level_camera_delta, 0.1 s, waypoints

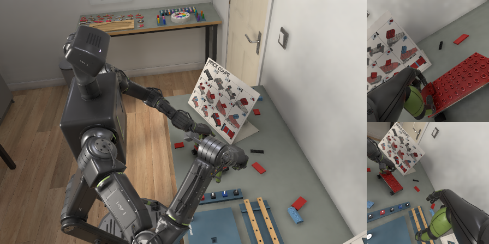R 108 736 563, 0 100 1, 67 0 74, 84, tips 15 -3 124, 24 96 126, 6 97 126, -10 40 66, -22 39 59. L 54 1008 932, 5 100 -3, -88 3 -47, 15, tips 17 -26 106, 17 -68 108, 6 -45 63, -10 -43 56, -22 -41 51. Base. Camera 1061, -3 68 74, 100 5 0

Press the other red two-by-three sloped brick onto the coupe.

R499500500500500500501t500500500i500501500m500500500r500500500l501500500 L501499499500500500485t501491497i501510496m500500500r500500500l501501501 B500500500
